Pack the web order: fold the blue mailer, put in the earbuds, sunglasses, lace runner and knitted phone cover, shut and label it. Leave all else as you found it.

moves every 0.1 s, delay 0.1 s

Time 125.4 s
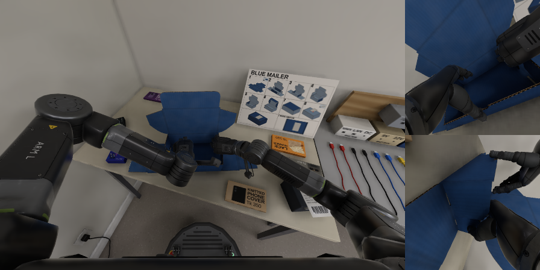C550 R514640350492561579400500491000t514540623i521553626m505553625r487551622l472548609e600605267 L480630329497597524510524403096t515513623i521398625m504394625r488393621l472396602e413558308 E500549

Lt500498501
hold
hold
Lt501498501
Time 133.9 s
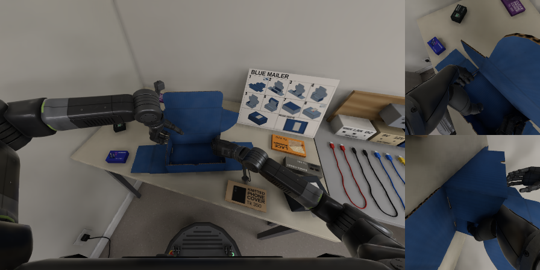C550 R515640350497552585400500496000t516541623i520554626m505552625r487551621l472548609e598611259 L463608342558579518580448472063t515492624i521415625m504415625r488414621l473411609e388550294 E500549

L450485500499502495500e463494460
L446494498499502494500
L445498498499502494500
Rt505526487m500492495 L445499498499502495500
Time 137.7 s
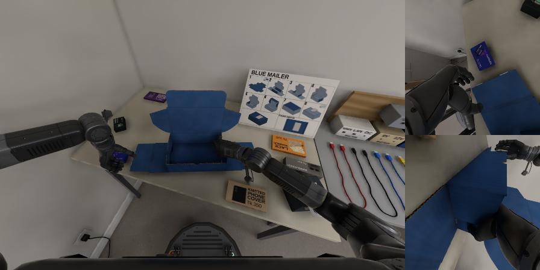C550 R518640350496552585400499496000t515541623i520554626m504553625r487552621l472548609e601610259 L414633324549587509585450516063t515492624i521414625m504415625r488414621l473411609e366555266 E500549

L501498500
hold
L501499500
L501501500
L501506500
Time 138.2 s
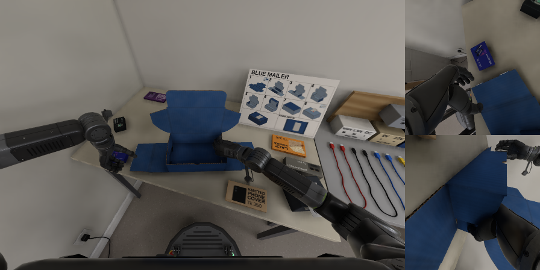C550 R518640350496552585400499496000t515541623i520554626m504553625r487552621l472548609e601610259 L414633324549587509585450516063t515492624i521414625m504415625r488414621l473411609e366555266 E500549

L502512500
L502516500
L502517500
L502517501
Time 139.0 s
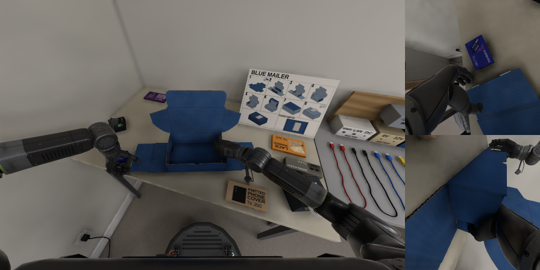C550 R518640350496552585400499496000t515541623i520554626m504553625r487552621l472548609e601610259 L415643324549587509585450516063t515492624i521414625m504415625r488414621l473411609e367559268 E500549

L515499501e505498510
L519499501
L519498501
L517493501
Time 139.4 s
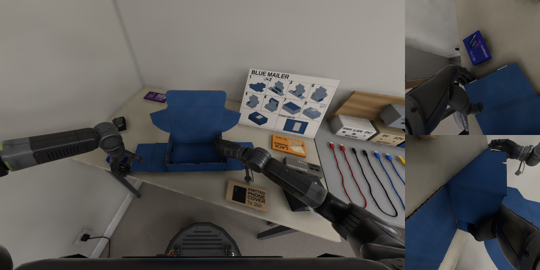C550 R518640350496552585400499496000t515541623i520554626m504553625r487552621l472548609e601610259 L419643324549587509585450516063t515492624i521414625m504415625r488414621l473411609e369559271 E500549

L514486501
L513479501
L511477500
L507484500
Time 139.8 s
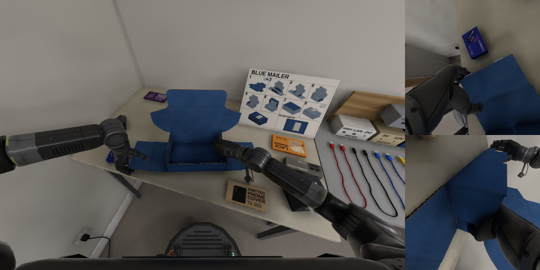C550 R518640350496552585400499496000t515541622i520554626m504553625r487552621l472548609e601610259 L425638325549587509585450516063t515492624i521414625m504415625r488414621l473411609e370558274 E500549

Li500502501
hold
hold
hold
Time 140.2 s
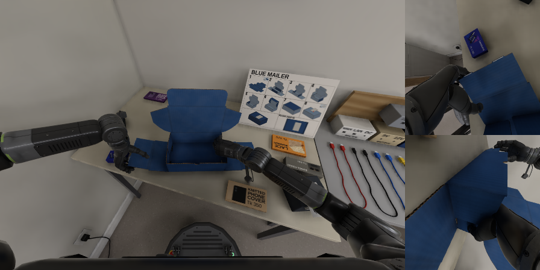C550 R518640350496552585400499496000t515541622i520554626m504553625r487552621l472548609e600610259 L427635325549587509585450516063t515492624i521414626m504415625r488414621l473411609e370557274 E500549

R502507499 L505494501506504500500
R501507499 L509489502512509500500
L511485503515512499500
R500507499 L510486503515512499500
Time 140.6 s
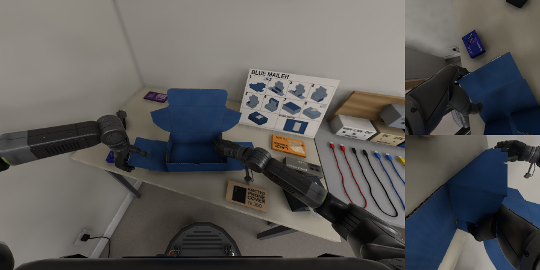C550 R518640350496552585400499496000t515541622i520554626m504553624r487551621l472548609e600610259 L428633325550586513586449507063t515492624i521415626m504415625r488414621l473411609e369557273 E500549

L509486503515511499500
R500507498 L510486502515511499500
L513484503515511499500
L517482506514510500500i500501499
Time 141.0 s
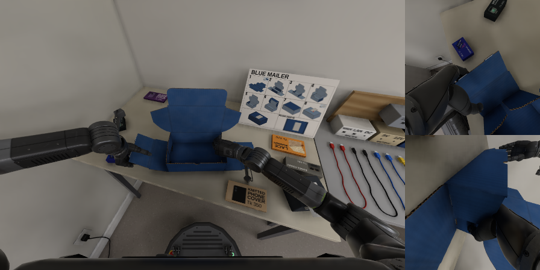C550 R517640350496552586400499496000t515541622i520554626m504553624r487551621l472548609e600610259 L432627327554581523584449482063t515492624i521415626m504415625r488414621l473411609e366556267 E500549

R501507498 L524478510509506500500e507495513
L532475513e513490527
L537475515500501500500i501502500
L539480516
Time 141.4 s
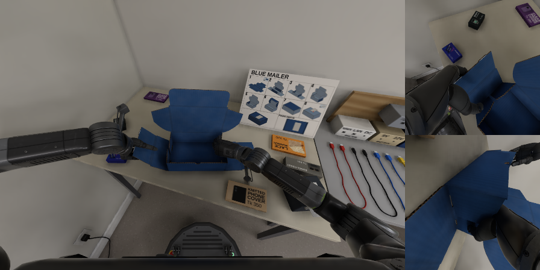C550 R517640350496552585400499496000t515542622i520554626m504552624r487550621l472548609e600610260 L441618330557577528582452468063t515492624i521414625m504415625r488414621l473411609e368554271 E500549

L541484516
L543488516
Rt505525488r500499500 L544495515i500504501e535500536
L545504513e537502534
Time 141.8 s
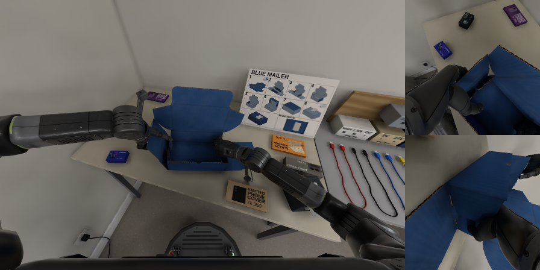C550 R517640350496552585400499496000t515542622i520555627m504552624r488549620l472548609e600610259 L456611336556578528582452468064t515492624i521412625m504415625r488414621l473411609e379552287 E500549

Rt503524489i500480492m500496498r500499500 L544517509i500507501e535510529
L542529506e536516526
R492505496499498501500t503534486i501485493 L532526505i500508500e526515518
R489504496 L523515502i500508500
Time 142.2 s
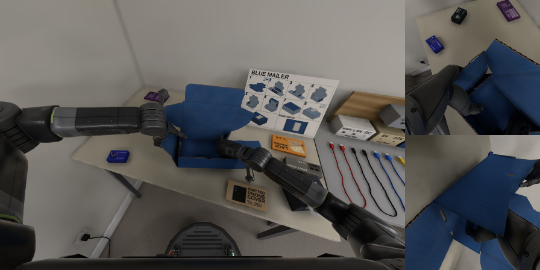C550 R520641352498552585400501497002t516531625i517550625m504546621r488548620l472548609e602609260 L469615340556578527582452468064t515492624i521412626m504414625r488414621l472411609e391554297 E500549

Rt503531487m501497498r500499500 L496490503501498500500
L478470502501500498500m501503501
Rm501495497 L463463501500501497500i500503500
L455467500500502496500i500501500e461483465
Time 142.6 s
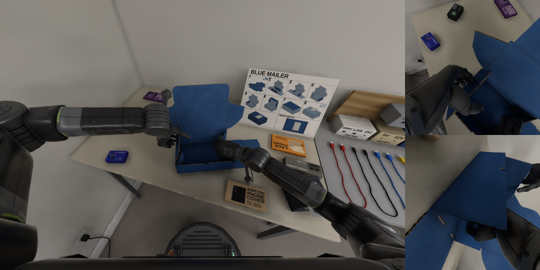C550 R517640350496553585400500496000t515535625i517550625m505549623r488547621l472548609e599610259 L470612340558577527581451467061t515492624i521419626m504414625r488414621l473411609e389553296 E500549

L450479499499502495500i500499500e459490458
Rt504529488i502484493m500494497r501498499 L447490498499502495500i500498500e459497452
L445497498499502495500i500496500e464502450
L444499498500502495500e469503449
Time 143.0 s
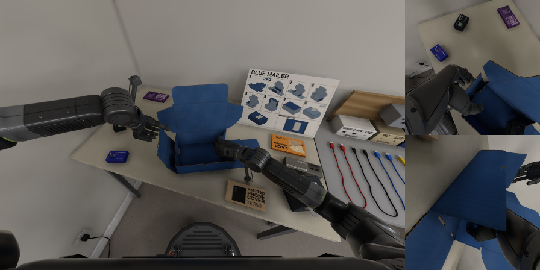C550 R517640350496553585400500496000t516536625i519550625m505549623r488547621l472548609e600610259 L451603340563574525577446466061t515492624i521418626m504415625r488414621l473411609e374549280 E500549

Rt501528488i496483492r500499500 L445499498500502495500e474501451
L448499497499502495500i500499500
L467499499
L488498500500501499500
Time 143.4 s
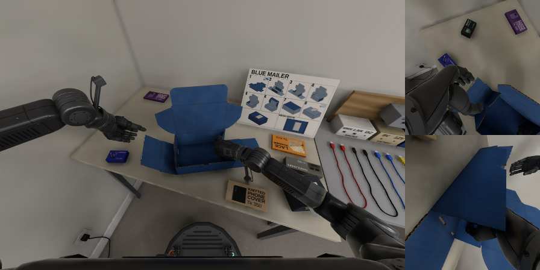C550 R517640350496553585400500496000t517536625i522550625m505548623r488547621l472548609e600610260 L429602339569569522571440464062t515492624i521415626m504415625r488414621l473411609e363550260 E500549

hold
Ri497483492m500494496r500498499
hold
hold
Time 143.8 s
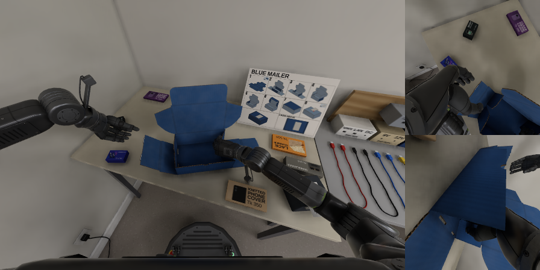C550 R517640350496553585400500496000t517536625i522550625m504548623r488547621l472548609e600610260 L426602339570568522570439463062t515492624i521415626m504415625r488414621l473411609e362550257 E500549

hold
Ri497482491m501494496r501497499 L501501501
hold
hold
hold
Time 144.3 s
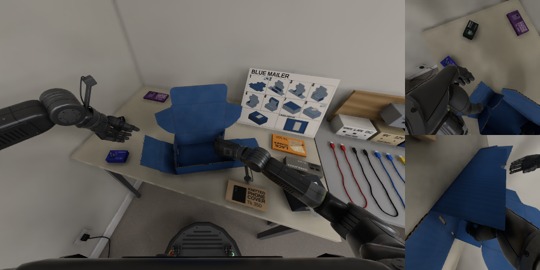C550 R517640350497553585400500496000t517536625i521550625m504548622r488547621l472548609e600610260 L426602339570568522570439463062t515492624i521415626m504415625r488414621l473411609e362550257 E500549

R504504500500497500500 L502508490499501501500
R508505500499495500500 L504518480498502502500
R512505500498493500500 L506524474498502502500
R514507501497494500500 L506522476498502502500
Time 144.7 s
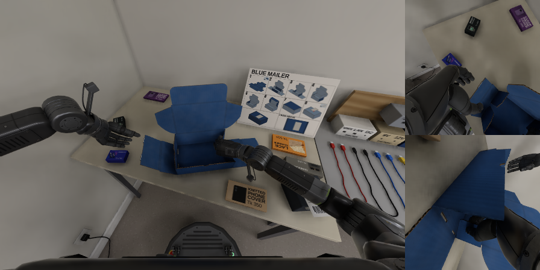C550 R518640349493555583400500491000t516536625i521550625m504548622r488546621l472548609e603607262 L427607334569570519571440463062t515492624i521415626m504415625r488414621l473411609e361551256 E500549

R515508502498496500500 L504514485
R514510502498498500500t503527489i499483492m501493496r501496498 L502505496499501501500
R514512503498499500500
R513513503497500500500i499485493
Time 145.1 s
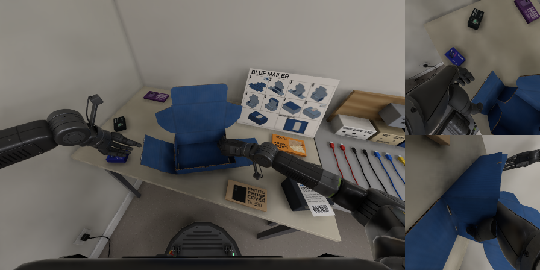C550 R523640350489558581401500486000t516536625i520548625m505548622r488547621l472548609e609598266 L428612328568571517571440463062t515492624i521415626m504415625r488414621l473411609e361552254 E500549

R510513503t503530487i500487494m499498500r500498499
hold
hold
hold
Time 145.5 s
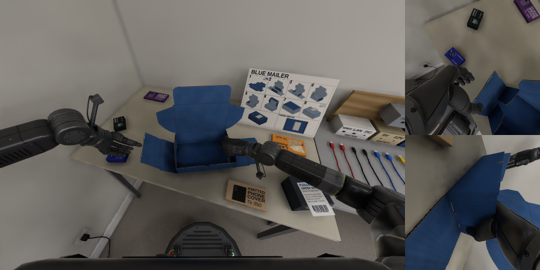C550 R525641350489560579401500487000t516536625i525547625m504549623r488548621l472548609e610595267 L428612329568571517571440463062t515492624i521415626m504415625r488414621l473411609e361552254 E500549

Ri494489495
hold
hold
Ri497486493 L501500503
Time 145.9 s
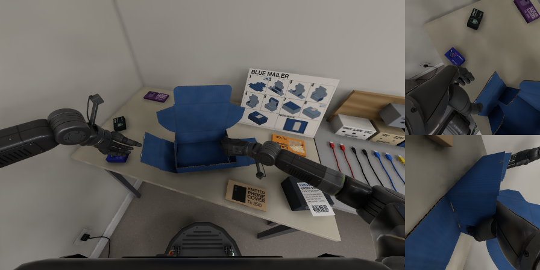C550 R525641350490561579401500487000t515537624i522550625m504550623r488548622l472549609e610595267 L428612329568571517571440463062t515492624i521415626m504415625r488414621l473411609e361552254 E500549

hold
hold
Ri494488494l501499499
hold
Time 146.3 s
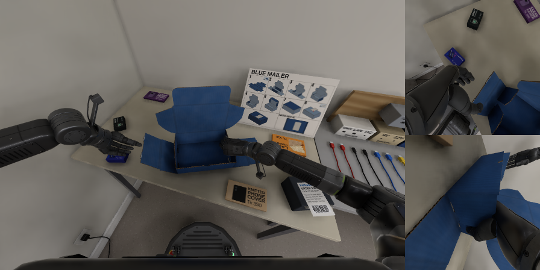C550 R525641350490561579401500487000t516537624i526548625m504549623r488549622l472549609e610595267 L428612329568571517571440463062t515492624i521415626m504415625r488414621l473411609e361552254 E500549

hold
Rt503528487i496486493
hold
L505501502
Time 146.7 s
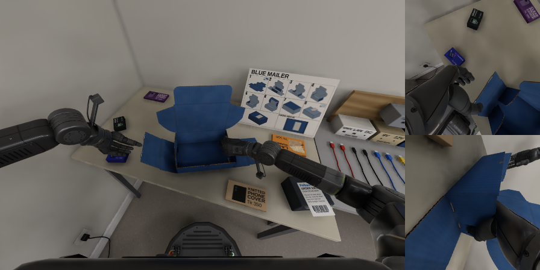C550 R525641350489561579401500487000t516538624i524550625m504550623r488549622l473548609e610595267 L428612329568571517571440463062t515492624i521415626m504415625r488414621l473411609e361552254 E500549

R502510502502500499500 L517506504
R500510502 L529509505
R499510502502499499500 L537505506500499501500
R499510502502499499500 L538496507501499502500
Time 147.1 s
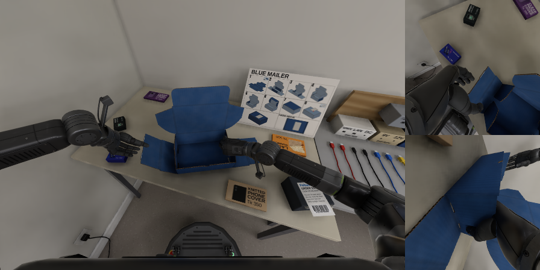C550 R524641350490561579401501487000t516537624i526549625m504550623r488549622l473548609e610596267 L435614330568571517571440463062t515492624i521415626m504415625r488414621l473411609e363553259 E500549

R500510502502500499500 L538487507501499503500e518495536
L539482506500498504500
L541480506500498505500
L541483507501498505500
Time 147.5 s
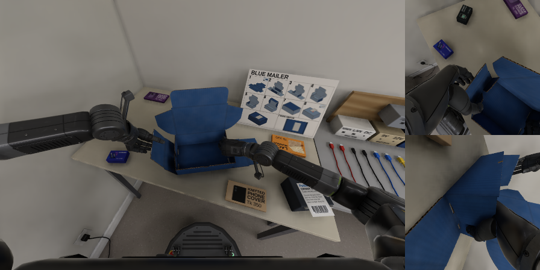C550 R524642350491560579401503487000t516537624i526550625m504550623r488548622l473548609e609597267 L451610332564574519575444464063t515492624i521414626m504415625r488414621l473411609e370553274 E500549

L542487508501498505500
L541492507501498505500e540492540
L535498506500499504500
L527502505
